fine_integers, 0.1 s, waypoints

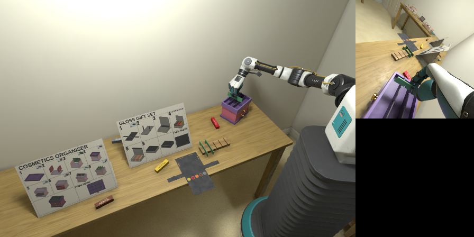R 416 -544 985, 3 4 -100, 62 78 5, 0, tips 15 39 124, 23 52 125, 6 52 125, -10 43 55, -22 42 51. Base. Camera 640 740 1981, 10 -71 -69, -99 -12 -2
41613,-54444,98540,10303,29484,752,0,1457,3917,12407,2329,5183,12518,580,5227,12510,-1037,4340,5549,-2211,4188,5111,0,0,0

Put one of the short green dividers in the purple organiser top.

41865,-54070,96875,10163,29542,686,0,1683,5554,11751,2118,4297,12139,533,4449,12122,-1059,4372,5519,-2138,4096,5090,-1,0,1
